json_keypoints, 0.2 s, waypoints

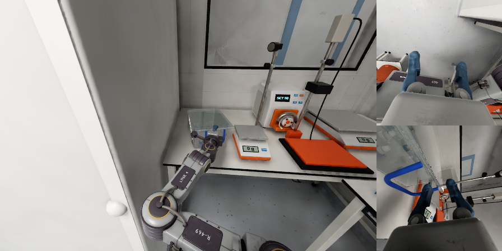R 199 -702 171, -7 -100 -5, 0 -5 100, 27. L 307 -51 194, 0 0 -100, 0 -100 0, 72. Base. Head -76 30. Camera 182 -88 551, 21 -84 -50, -97 -24 0
{"right": {"points": [206.7, -582.6, 176.8, 198.8, -701.2, 147.9, 198.9, -703.3, 194.9]}, "left": {"points": [307.2, -51.0, 313.8, 307.2, -97.0, 193.8, 307.2, -5.0, 193.8]}, "base": [0.0, 0.0, 0.000], "head": [-1.327, 0.523]}

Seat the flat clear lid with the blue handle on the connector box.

{"right": {"points": [197.9, -604.1, 180.2, 197.1, -722.8, 150.5, 197.1, -725.2, 197.4]}, "left": {"points": [307.3, -51.2, 313.7, 307.3, -97.1, 193.7, 307.3, -5.1, 193.7]}, "base": [-0.1, 0.2, 0.000], "head": [-1.326, 0.523]}
